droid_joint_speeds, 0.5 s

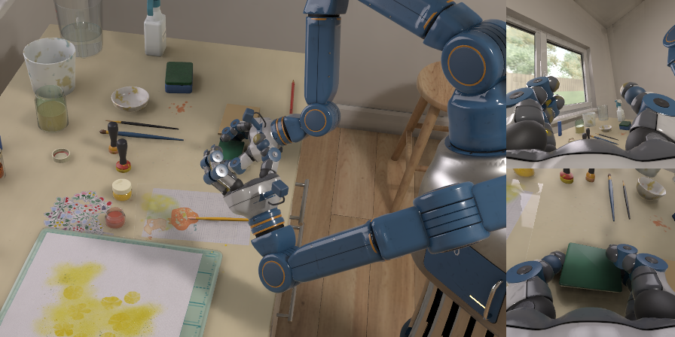R joints 79 53 18 125 -12 -67 51, 310 -548 26, 58 -61 -53, -64 -75 16, 57, tips 0 -42 115, 15 27 114, -16 48 117. L joints -15 104 21 48 95 88 -68, 471 -311 243, -7 -76 64, -100 3 -6, 75, tips 0 50 116, 15 -48 117, -15 -48 117. Torso joints 179. Camera 1175 610 1142, -49 -61 -63, -80 60 5

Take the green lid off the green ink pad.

[0.00, -0.10, 0.02, 0.07, 0.04, 0.03, 0.01, 0.63, 0.000, 0.000, 0.000, 0.000, 0.000, 0.000, 0.000, 0.000, 0.000, 0.00, 0.00, 0.00, 0.00, 0.00, 0.00, 0.00, 0.34, 0.000, 0.000, 0.000, 0.000, 0.000, 0.000, 0.000, 0.000, 0.000, 0.000]
